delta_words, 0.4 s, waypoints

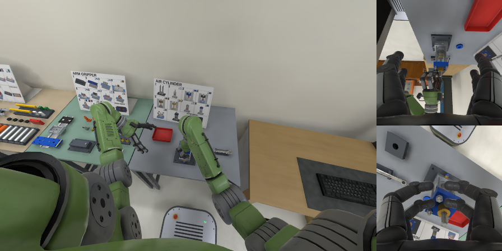R 8 691 316, 0 100 0, -93 0 -37, 16, tips 18 -16 131, 18 16 130, -18 16 131, -18 -16 130. L -216 646 379, 64 76 -10, 15 0 99, 126, tips 18 74 147, 18 -74 147, -18 -74 147, -18 74 147. Base. Camera 847, 0 81 59, 100 0 0

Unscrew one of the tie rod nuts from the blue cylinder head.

R down 3 tipaway 0t500500500i500500500m500500501r500500500 L right 0 B500500500
